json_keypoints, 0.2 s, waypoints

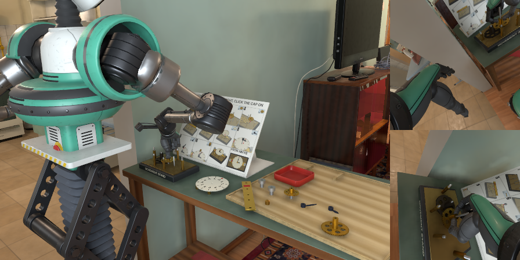R 412 109 875, 6 -5 -100, 68 74 0, 2, tips 18 33 106, 19 58 108, 6 43 69, -10 40 61, -21 40 55. L 229 382 941, 0 1 -100, -100 0 0, 96, tips 15 12 123, 21 -106 124, 4 -106 125, -13 -107 122, -28 -104 102. Base. Camera -470 -890 1390, 69 66 -29, 68 -73 -5
{"right": {"points": [404.9, 115.6, 994.9, 404.2, 100.8, 875.3, 419.3, 117.2, 875.3], "thumb": [18.2, 33.4, 106.1], "index": [18.9, 58.2, 108.4], "middle": [6.4, 43.2, 69.5], "ring": [-10.1, 40.3, 60.9], "little": [-20.8, 39.7, 55.1]}, "left": {"points": [229.2, 380.9, 1061.4, 171.1, 381.4, 941.4, 287.1, 381.6, 941.3], "thumb": [15.0, 12.0, 123.1], "index": [21.1, -105.7, 124.2], "middle": [4.0, -106.2, 125.3], "ring": [-12.6, -106.9, 121.5], "little": [-28.2, -104.4, 102.2]}, "base": [0.0, 0.0, 0.000]}

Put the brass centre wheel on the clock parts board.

{"right": {"points": [404.0, 116.1, 1013.2, 404.1, 102.0, 893.6, 417.6, 116.7, 893.6], "thumb": [18.1, 39.0, 103.6], "index": [19.8, 50.9, 104.5], "middle": [6.4, 43.2, 66.5], "ring": [-10.1, 40.8, 59.3], "little": [-20.8, 39.6, 53.2]}, "left": {"points": [228.9, 380.8, 1061.5, 170.8, 381.4, 941.5, 286.8, 381.6, 941.4]}}
